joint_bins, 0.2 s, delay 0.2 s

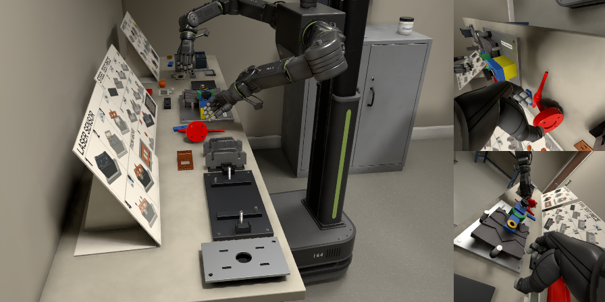R joints 106 67 -112 108 117 -50 -41, 474 -224 122, -1 1 -100, 33 94 0, 48, tips 12 9 104, 18 70 105, 3 70 105, -10 71 102, -23 72 92. L joints 108 70 -134 136 24 -38 -16, 465 217 74, 80 26 -54, -4 92 38, 46, tips 13 -10 104, 18 -69 105, 4 -69 105, -10 -69 103, -23 -70 92. Torso joints 675. Base. Camera 705 1520 644, -19 -86 -47, -98 22 0

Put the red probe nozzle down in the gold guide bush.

128 128 128 128 128 128 128 155 128 128 128 128 128 128 128 128 128 128 128 128 128 128 128 123 127 132 124 128 130 127 122 128 121 127 128 131 128 128 130 127 128 128 128 128 129 128 128 128 128 128
